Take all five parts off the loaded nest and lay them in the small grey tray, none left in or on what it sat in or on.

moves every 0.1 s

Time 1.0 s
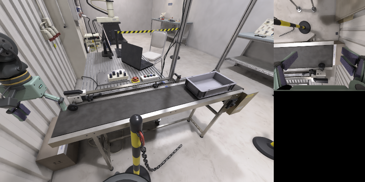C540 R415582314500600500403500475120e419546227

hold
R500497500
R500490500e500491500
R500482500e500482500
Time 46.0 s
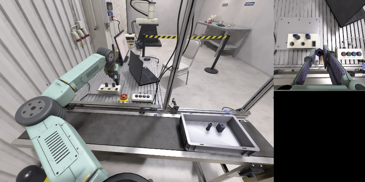C540 R467606410505590544600498492021e429569302

R552499473
R549499470500501499500
R549500466500501498500
R545501464499501498500
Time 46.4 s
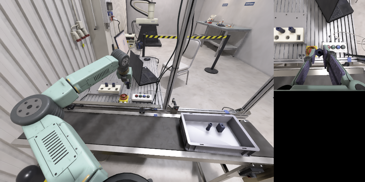C540 R488605397507589544600497491021e429566301

R542502461
R539502459499501499500
R538502456
R538503455499501499500
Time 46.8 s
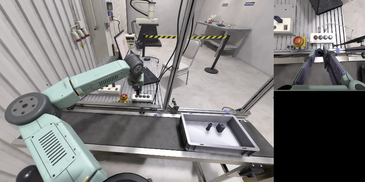C540 R505606380508590544599495490021e429563299

R539504457e504497505
R541504459499501498500
R543504462
R546504463
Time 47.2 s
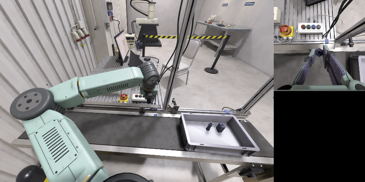C540 R523607362510590543599494490021e432561303

R547504467500501499500
R550505469
R551505473
R553505475499501499500
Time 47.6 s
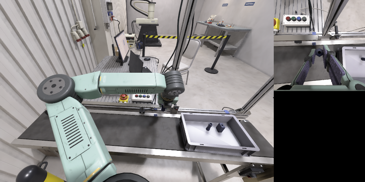C540 R543609349511589543599493489021e446555314

R553505479499501498500
R555505481
R555505484e555499525
R556505485501501499500e558514526
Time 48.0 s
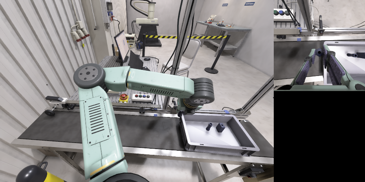C540 R566612342512590543599492488021e468552325

R555506485500501498500e556518522
R550506487e551509513
R539503490e540502507
R525501493501501499500
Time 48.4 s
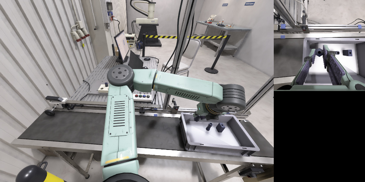C540 R586614336514590542599491488021e490557332

R513501497
hold
hold
hold
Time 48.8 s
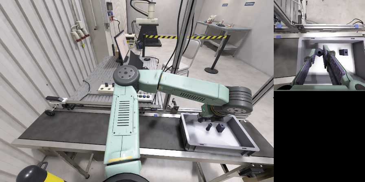C540 R590614335515589543599490487021e493557332

hold
R501511499
R502523499
R503533499
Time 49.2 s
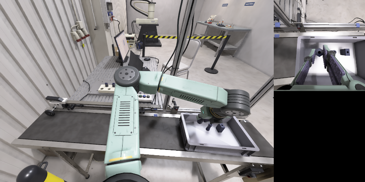C540 R590619335515589543599490487021e494559333

R504535499499500499500
R503532499
R503525500
R502517500
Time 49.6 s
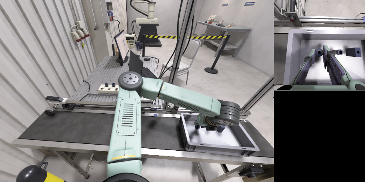C540 R592632335515589542599489487021e496566334

R501511500
hold
R500504500
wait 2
R500500500500500500500
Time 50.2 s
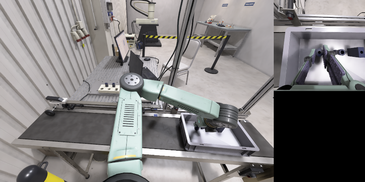C540 R592634335515589543599489487021e497567335

hold
hold
hold
R500501500500500500523
hold
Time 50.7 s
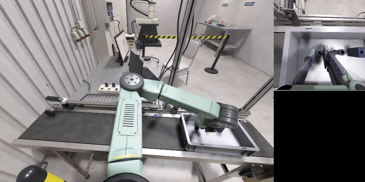C540 R592634335515589543599489487023e497567335

hold
hold
hold
hold
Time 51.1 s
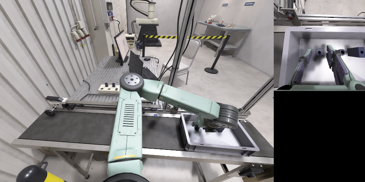C540 R592634335515589543599489487045e497567335

R500496500
R498487500499500500500
R496476501
R495465501
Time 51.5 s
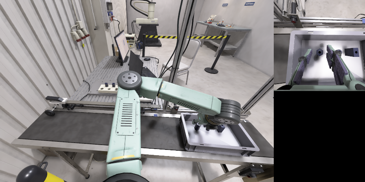C540 R591627335516589542599489487044e495564334

R489462502
R475464506500499501500
R460473510
R451485513500499501500
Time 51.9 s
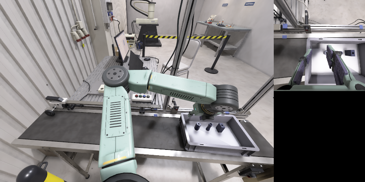C540 R579614338515589542599490488044e484557331

R447496515
R446501515500499502500
R446500516
R446500518500499502500
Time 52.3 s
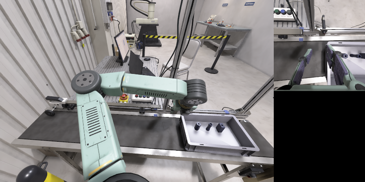C540 R556613344513590543599491489044e461559324

R447499520
R449499523500499502500
R450499525
R451499529
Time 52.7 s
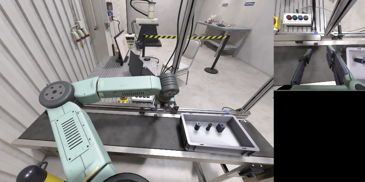C540 R535613354511590543599493489044e441562313

R453498532500499501500
R456498533
R457498536500499502500
R459498538e487510488
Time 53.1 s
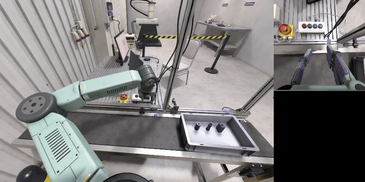C540 R516612368509590542599494490044e430566303

R462497540501499501500
R463497542501499501500
R465497542501499502500
R464498543
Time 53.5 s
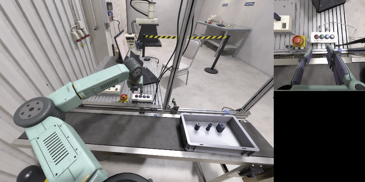C540 R500611386508590543600496491044e428570301

R463499543
R460499542501499501500
R459499539501499502500
R459501537
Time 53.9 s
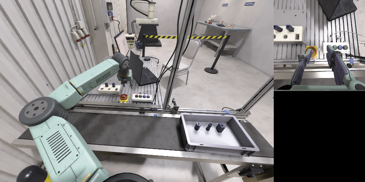C540 R483611402506590543600497492044e429571303

R457502535501499501500
R455503533
R453503532501499502500
R455504530
